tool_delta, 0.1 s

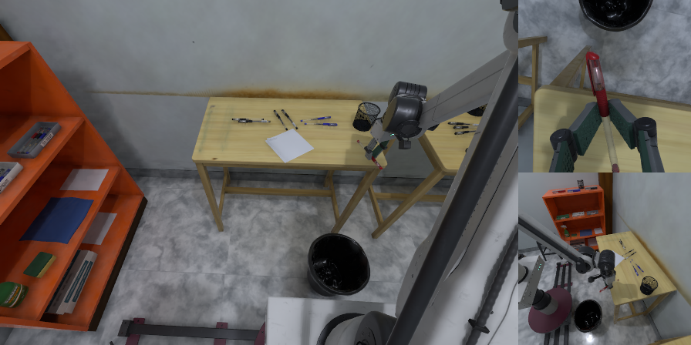R 417 626 567, -2 100 -1, -95 -2 -30, 10. Base. Camera 1449, 0 79 61, 100 0 0

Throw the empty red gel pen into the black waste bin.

R556520510493503499490 B500500500
